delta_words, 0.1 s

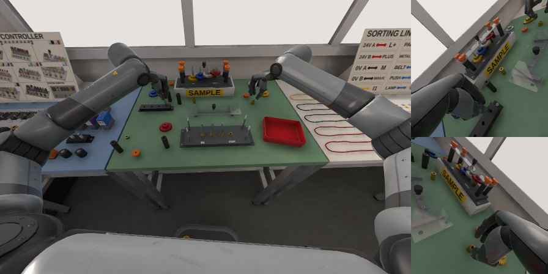R 242 390 575, 0 100 -1, -43 1 90, 21, tips 17 28 123, 25 66 125, 6 65 124, -13 40 67. L -193 372 535, 0 100 0, -34 0 -94, 0, tips 17 -42 124, 24 -57 125, 6 -52 124, -13 -41 60. Base. Camera 1250, 0 78 62, 100 0 0

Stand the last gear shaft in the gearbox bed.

R right 0 open 1t500500500i500500500m500500500r500500500 L up 25t501493498i500505498m500501499r500500500 B500500500
